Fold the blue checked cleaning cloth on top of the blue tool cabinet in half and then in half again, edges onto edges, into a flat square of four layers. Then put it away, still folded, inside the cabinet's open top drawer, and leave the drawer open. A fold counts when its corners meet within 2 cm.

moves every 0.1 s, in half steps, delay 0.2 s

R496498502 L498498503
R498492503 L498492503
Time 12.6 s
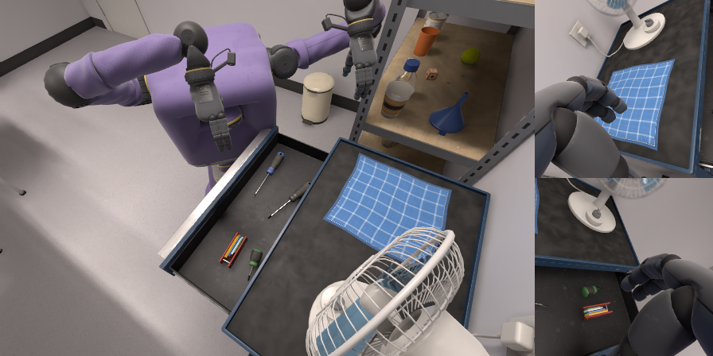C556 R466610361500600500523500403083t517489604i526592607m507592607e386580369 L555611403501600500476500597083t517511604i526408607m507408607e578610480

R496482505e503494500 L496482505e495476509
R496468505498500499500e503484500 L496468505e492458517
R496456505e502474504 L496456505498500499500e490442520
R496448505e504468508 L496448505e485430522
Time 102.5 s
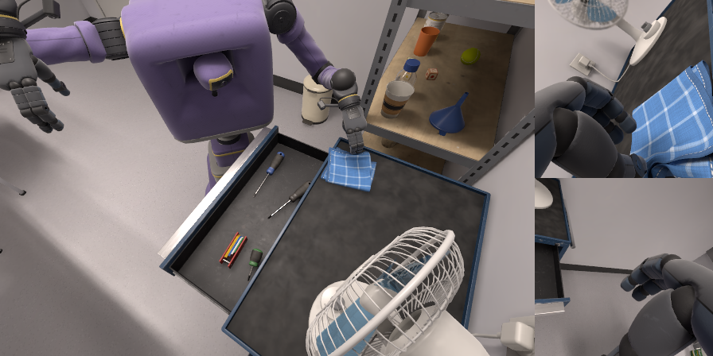C556 R395574344500600500523500403083t517489604i526592607m507592607e327567387 L560652380528590466495536593024t517479606i526440607m507440607e547654482

L500528503
L500526503
L499522502
L499514502
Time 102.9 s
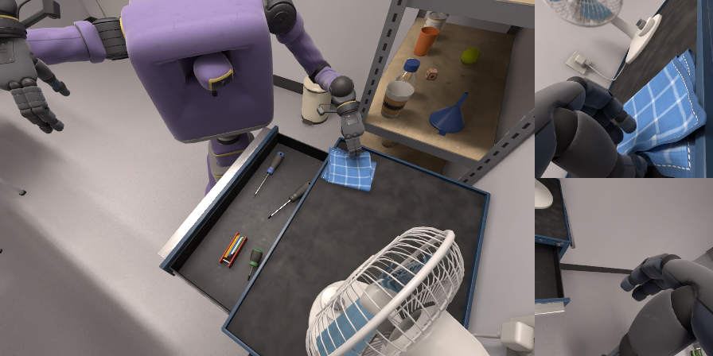C556 R395574344500600500523500403083t517489604i526592607m507592607e327567387 L560659381528590466496537593024t517479606i526440607m507440607e544655485

hold
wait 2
L502502504t501495500i500505500m500505500
L501504506
L499504507i500505500m500505500
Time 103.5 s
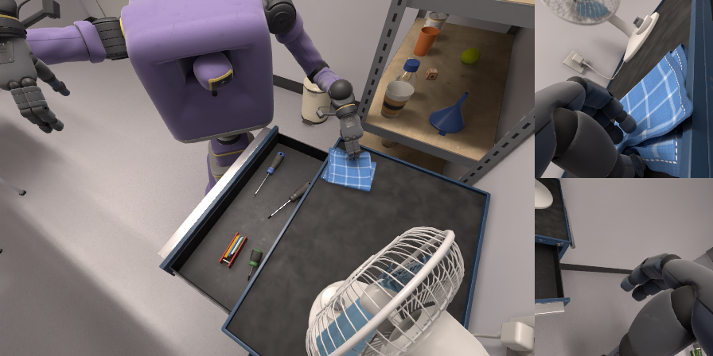C556 R395574344500600500523500403083t517489604i526592607m507592607e327567387 L560661381528590466496537593023t516479606i526440607m507440607e543656486

L499502507t500496500i500505500m500505500
L499502507t501497500i500505500m500505500
L500502510t501497500i500505500m500505500
Lt501497500i500505500m500505500
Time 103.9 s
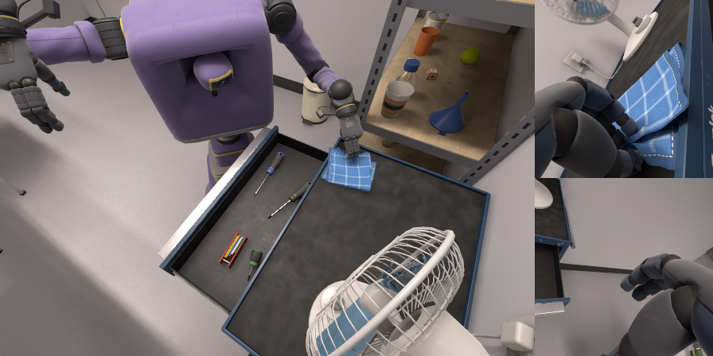C556 R395574344500600500523500403083t517489604i526592607m507592607e327567387 L560662382528590466496537593010t516472605i526447607m507447607e542656488

L499500507t500498501i500505500m500505500
Lt500498501i500505500m500505500
L499500504t500497501i500506500m500506500
Lt500501500i500507499m500507499
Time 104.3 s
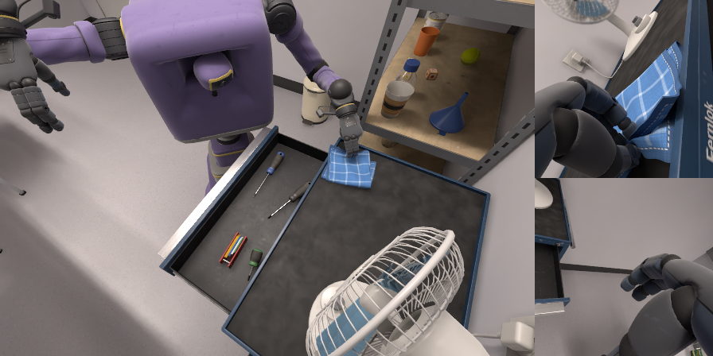C556 R395574344500600500523500403083t517489604i526592607m507592607e327567387 L560662383528590466496537593001t517468605i526451607m507451607e542656489

L500500503i500503499m500508499
L498492499t501486495i500511494m500508496
L499480494t503474490i500517490m500511494
L500468490t503469486i500519487m500512493
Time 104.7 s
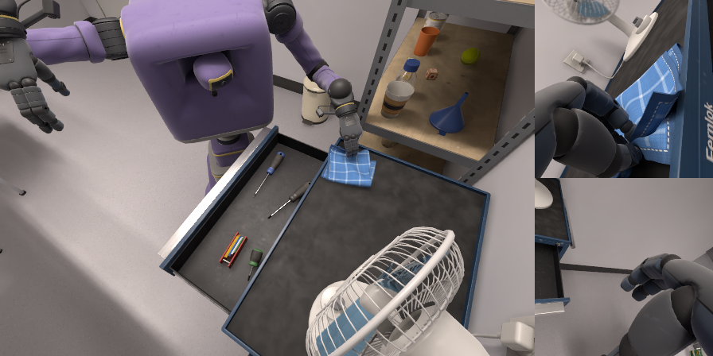C556 R395574344500600500523500403083t517489604i526592607m507592607e327567387 L560662383528590466496537593000t517470606i526454608m507454608e542656489

L499464489t502477491i500516491m500510495
L497466490t502483494i500512494m500508496
L499472492
L500484497
